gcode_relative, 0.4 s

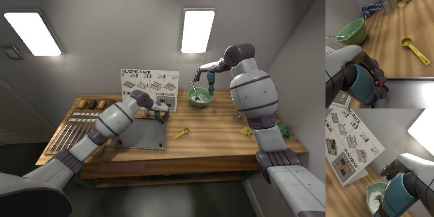R 741 -121 282, 0 0 -100, 82 57 0, 119, tips 21 -14 152, 30 130 154, 6 130 155. L 631 108 47, -4 -3 -100, -59 81 0, 7, tips 22 -44 153, 34 -73 154, 9 -69 155. Base. Camera 110 14 726, 67 12 -73, 17 -99 0

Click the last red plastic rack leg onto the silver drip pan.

T2 G91 G1 X0.3 Y-0.7 Z-1.7 A0.0 B0.0 C0.0 S10.4
T2 M100 (thumb) -0.9 16.9 4.1
T2 M100 (index) 1.9 -11.6 3.3
T2 M100 (middle) 0.3 -8.1 2.5
